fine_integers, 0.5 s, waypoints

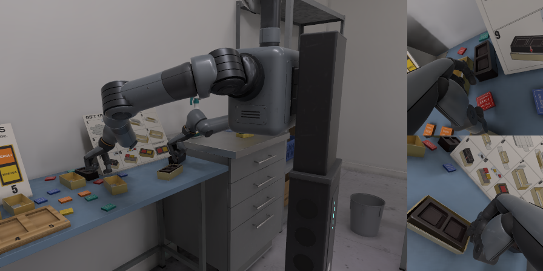R 512 -85 859, 0 0 -100, 99 11 0, 0, tips 24 44 81, 23 47 124, 6 44 75, -13 40 67. L 705 192 841, -1 1 -100, -94 -35 0, 27, tips 17 -16 108, 27 -76 109, 6 -44 75, -13 -40 67. Base. Camera -266 852 1229, 54 -81 -21, -83 -55 -2
51193,-8549,85884,20908,23438,-34,0,2366,4370,8058,2348,4718,12383,560,4394,7529,-1312,4044,6679,70479,19249,84122,-25807,17869,126,2729,1730,-1627,10766,2665,-7614,10912,560,-4397,7513,-1311,-4030,6676,0,0,0

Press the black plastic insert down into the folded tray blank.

54314,-5365,86416,20901,23434,-34,0,2450,4359,8066,2346,4626,12392,560,4393,7519,-1304,4045,6668,70468,19275,84152,-25807,17867,117,2752,1737,-1610,10793,2657,-7621,10908,560,-4347,7441,-1313,-4030,6652,0,0,-1
